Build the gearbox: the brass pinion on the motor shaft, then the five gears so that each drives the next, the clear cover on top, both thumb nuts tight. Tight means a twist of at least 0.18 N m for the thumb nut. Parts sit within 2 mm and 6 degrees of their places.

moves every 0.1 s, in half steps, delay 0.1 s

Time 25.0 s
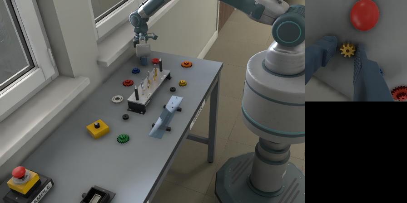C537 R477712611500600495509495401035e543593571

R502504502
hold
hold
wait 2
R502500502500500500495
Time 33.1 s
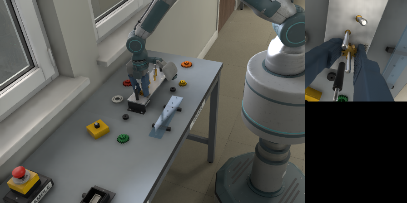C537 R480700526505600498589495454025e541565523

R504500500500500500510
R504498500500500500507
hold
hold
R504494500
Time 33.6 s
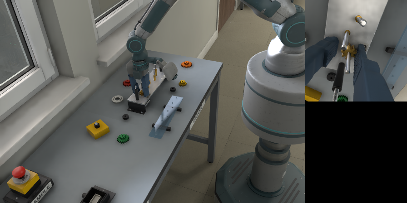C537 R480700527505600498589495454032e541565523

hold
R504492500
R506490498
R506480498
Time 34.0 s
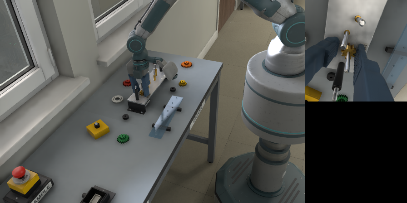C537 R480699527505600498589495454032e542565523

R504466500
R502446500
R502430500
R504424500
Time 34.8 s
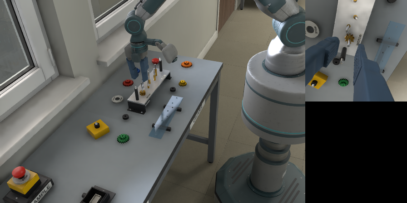C537 R480680527504600498589495455032e551554523

R490486586500496498500
R489496604500494498500
R487498610500494498500
R487498612500494498500
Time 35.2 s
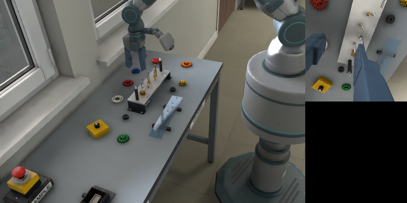C537 R478676544506600497590494457054e551555531

R487500612500494500500
R487508612500494500500
R487516610500494498500
R487532606502494498500
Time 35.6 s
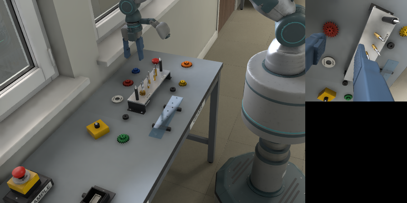C537 R475676568507600496592492461054e548562544

R489546600502494500500
R492568584502494500500
R494582566502494500500
R497588538502494500500
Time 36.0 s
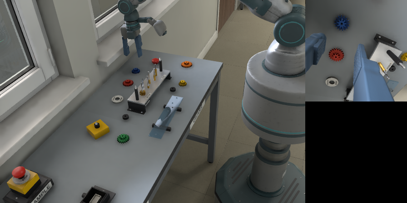C537 R473686588509600496593490466054e543575555

R499582520500496500500
R500562506500496500500
R502542500
R502518498
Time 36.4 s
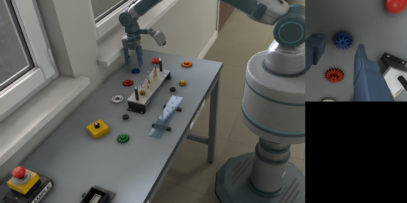C537 R472703594511599496594489469054e538589560

hold
hold
hold
R502502502502496500500
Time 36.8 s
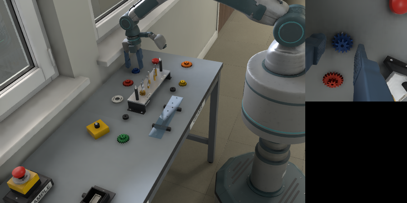C537 R472706594510599497595489469054e538590560

R502506502502492500500
R502508502
R502508500
R504508500
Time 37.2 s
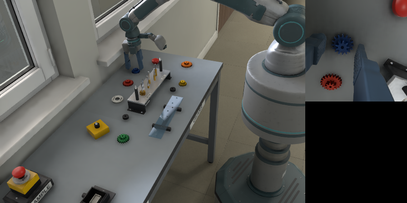C537 R472708595511599498596489473054e537591560

R502508500
R502508500
R500510500
R500510500500498502496
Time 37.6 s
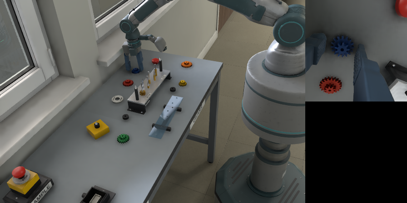C537 R472710595510599498596489473054e537593561

R500508500
R502506500
R502502500
hold
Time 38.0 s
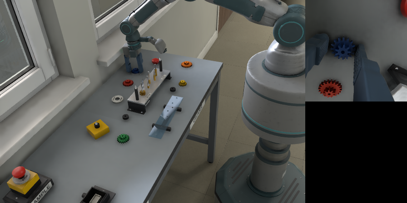C537 R471712595510600498596490473050e536594561

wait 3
R502498500
R502500500
hold
hold
R502500500500500498496
R500500500500500498488
hold
hold
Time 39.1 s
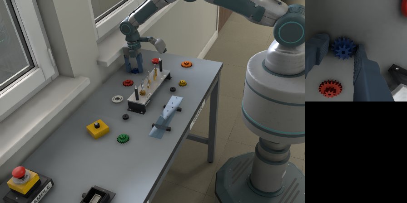C537 R471712595510599498596490473049e536595561

R504500500
hold
R504500500500500500493
hold
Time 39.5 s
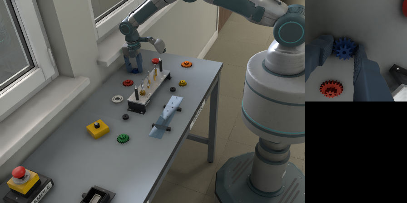C537 R471712595510599498596490473042e536595561

R504500500500500500504
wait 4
R504480500
R504458500500502500500
R504426496
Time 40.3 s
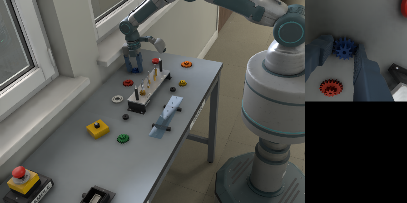C537 R471712595510599498596490473042e536594561

R508408488498504500500
R509394472498504500500
R513396454500506498500
R516406432500506498500
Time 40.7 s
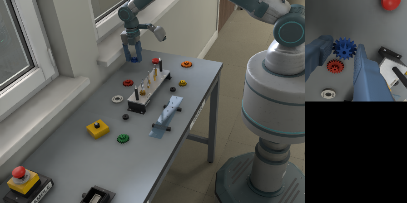C537 R472692591509600497595491471042e540582558

R520424415500506498500
R523444399498506500500
R525462391498506500500
R527478387498506500500
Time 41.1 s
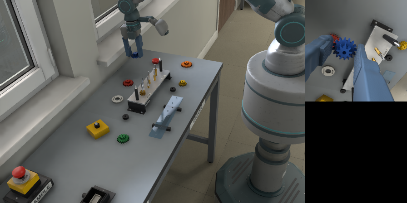C537 R475678572509600497594491466042e546566547

R525488385498506498500
R527494385498506498500
R527500387498506500500
R525510397498504500500
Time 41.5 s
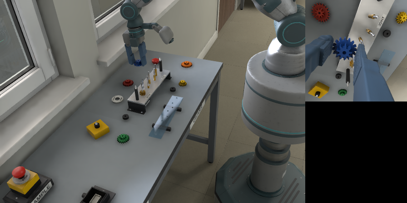C537 R480676548510599497592490462042e550557535

R520518415498504500500
R513526448
R505526478
R504518496
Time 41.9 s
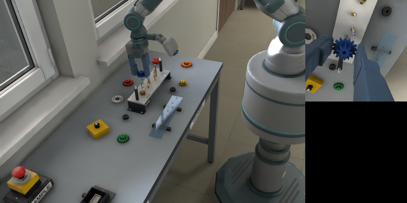C537 R483680533509599497591490460042e550555527

hold
hold
hold
hold
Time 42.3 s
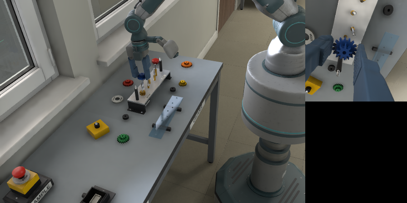C537 R483682533509599496591490460042e549556527

R502502502
R502506502
R502508500
R502508500
R502508500
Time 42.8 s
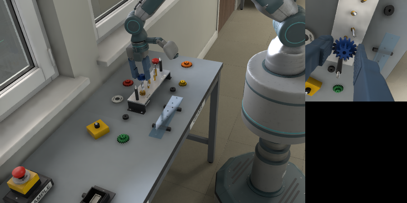C537 R483684533509599496591490460042e549557527

R502510500
R502512500
R502510500
R502508500
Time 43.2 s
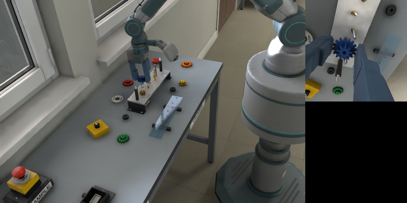C537 R483686533510599496591490460042e547558527

R502508500
R502508500
R502508500
R502508500
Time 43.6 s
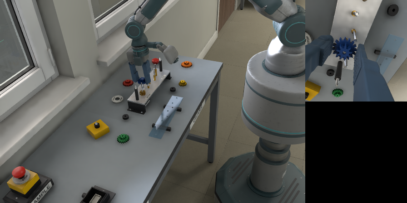C537 R483688533510599496591490460042e546559527

R504510500
R502510500
R502510500
R502508500
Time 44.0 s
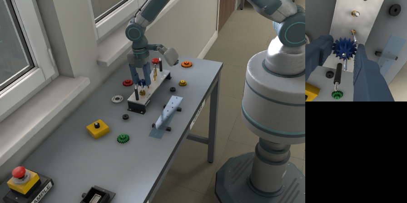C537 R483691533510599496591490460042e545561527

R502508500
R502508500
R502508500
R502510500
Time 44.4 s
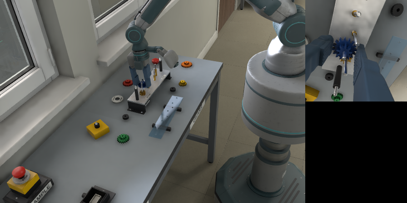C537 R483693533510599496591490460042e544562528

R502510500
R502508500
R502508500
R502510500
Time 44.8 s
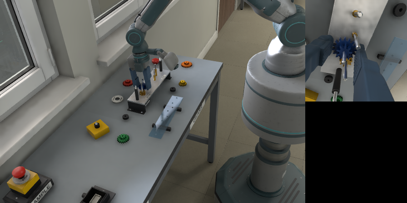C537 R483696533510599496591490460042e543564528

R502510500
R502508500
R502508500
R502508500
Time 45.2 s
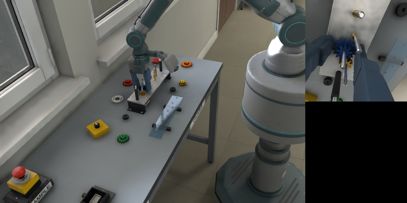C537 R483698533510599496591490460042e542565528

R502506500
hold
hold
R502500500500500500510
R504500500500500500507
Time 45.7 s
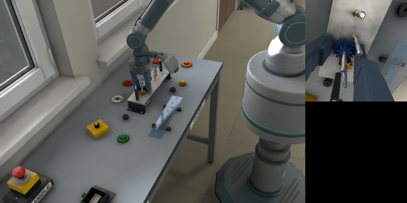C537 R483699533509600496591490460042e542566528

R504498500
hold
hold
R504494500
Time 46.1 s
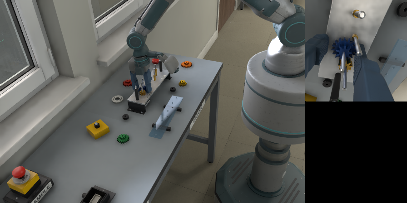C537 R483700533509599496591490460049e542566528

R504492498
R506490498
R506480500
R504466500
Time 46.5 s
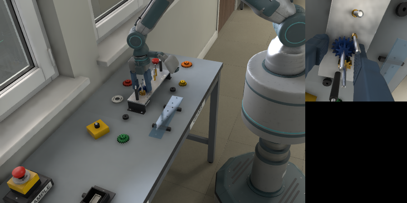C537 R483699533509600496591490460049e542565528

R502446500
R502430500
R504424500
R506426500
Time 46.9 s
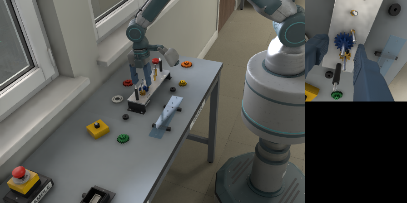C537 R483689533509600496591490460049e547559527

R516442506
R530458515500502498500
R555476529500506498500
R573486538500510500500
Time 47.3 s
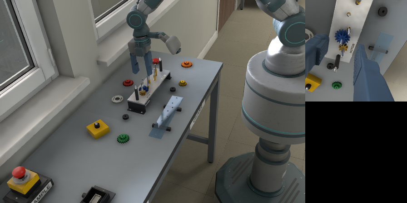C537 R485678534509600496591490460049e553552527

R587496544500514500500
R591504546500516500500
R593514545500516500500
R591522546500516500500
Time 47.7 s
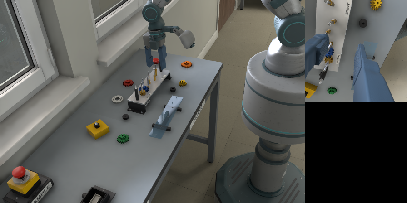C537 R503676543509600495587490451049e563545531

R585536544500516498500
R579550542500516498500
R565568534500516498500
R551580525502516500500
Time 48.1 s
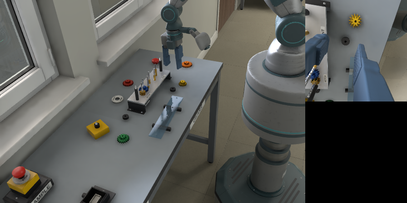C537 R518682550508599494581490442049e568542537

R530584513502514500500
R518576508500512500500
R508556502500508500500
R504536500
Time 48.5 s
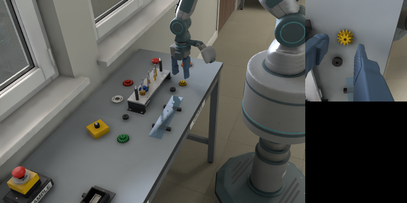C537 R528701555508599493574490433049e560550544

R502516498
R502504500
hold
hold
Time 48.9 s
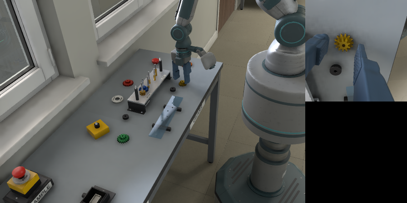C537 R528706555507599493573490432049e556554546

R502500500
R502504502500496500500
R504508502500494500500
R504508502500492500500
R504510502500492500500
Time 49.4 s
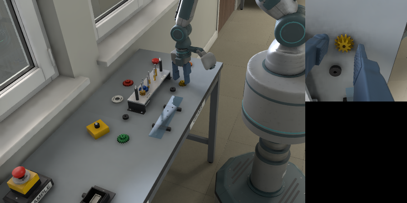C537 R528708555508599493574490434049e556555546

R502510504500492500500
R502510504
R500508502
R500508500500500500496
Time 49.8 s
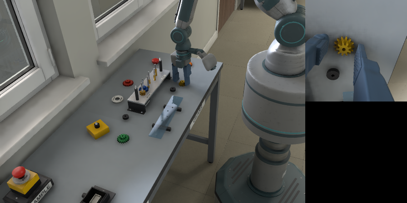C537 R528710556508599493577490437049e554557547

R500508500
R500508502
hold
hold
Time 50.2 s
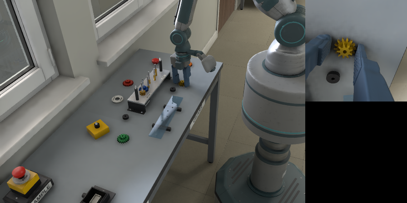C537 R528712556508599493577489438046e553558548

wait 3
R502498500500500500496
R502498500500500500488
hold
hold
